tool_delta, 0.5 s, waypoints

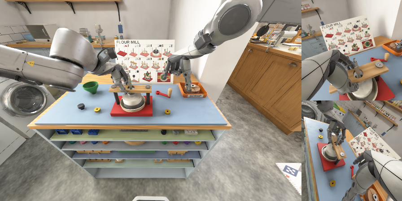R 97 198 356, 0 100 0, -61 0 80, 73, tips 9 -10 133, 16 112 134, 7 47 80, -11 44 71. L -111 245 396, 37 93 3, 3 2 -100, 43, tips 14 -21 134, 26 -79 135, 7 -80 136, -11 -47 60. Camera 382, 0 63 77, 100 0 0

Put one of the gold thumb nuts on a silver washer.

R501500500t501500500m500500499r500500499 L497501508500500501486t502477495i499512498m499512497r500501500
